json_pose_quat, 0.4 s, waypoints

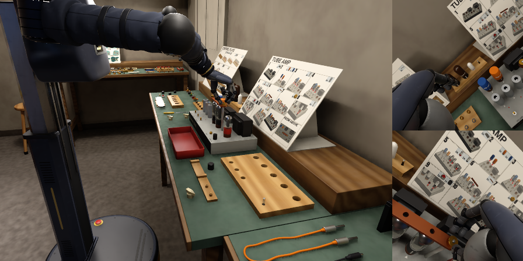R 565 33 182, 11 2 -99, 98 17 12, 16, tips 8 35 121, 24 64 125, 5 67 125, -10 40 63, -21 40 57. L 458 330 314, 0 0 -100, -100 0 0, 96, tips 15 12 123, 21 -106 124, 4 -106 125, -13 -107 122, -28 -104 102. Base. Camera 400 -915 450, 6 92 -38, 100 -6 0
{"right": {"position": [0.565, 0.033, 0.182], "rotation": [0.037, 0.641, 0.765, 0.044], "gripper": 0.016, "thumb": [0.008, 0.035, 0.121], "index": [0.024, 0.064, 0.125], "middle": [0.005, 0.067, 0.125], "ring": [-0.010, 0.040, 0.063], "little": [-0.021, 0.040, 0.057]}, "left": {"position": [0.458, 0.330, 0.314], "rotation": [0.000, -0.707, 0.707, -0.001], "gripper": 0.096, "thumb": [0.015, 0.012, 0.123], "index": [0.021, -0.106, 0.124], "middle": [0.004, -0.106, 0.125], "ring": [-0.013, -0.107, 0.122], "little": [-0.028, -0.104, 0.102]}, "base": [0.000, 0.000, 0.000]}

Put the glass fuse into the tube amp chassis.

{"right": {"position": [0.565, 0.033, 0.178], "rotation": [0.032, 0.638, 0.769, 0.041], "gripper": 0.033, "thumb": [0.015, 0.023, 0.125], "index": [0.024, 0.071, 0.126], "middle": [0.007, 0.070, 0.125], "ring": [-0.010, 0.040, 0.066], "little": [-0.021, 0.040, 0.059]}, "left": {"position": [0.458, 0.329, 0.314], "rotation": [0.000, -0.707, 0.707, 0.000]}}
